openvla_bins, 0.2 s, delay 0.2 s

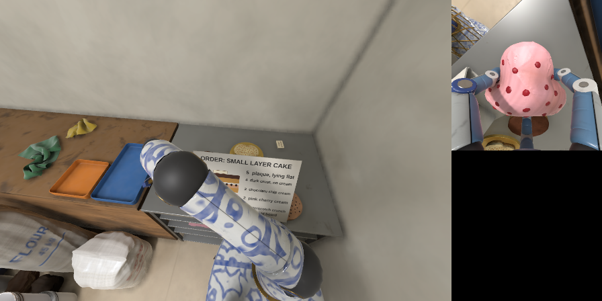R -250 154 749, 0 64 77, -32 -73 60, 82, tips 0 -52 147, 42 24 147, -40 23 147. Base. Camera 753, 0 -63 -77

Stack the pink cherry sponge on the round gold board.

140 112 132 128 128 128 119 128 128 128 128 128 128 128 128 128 128 128 128
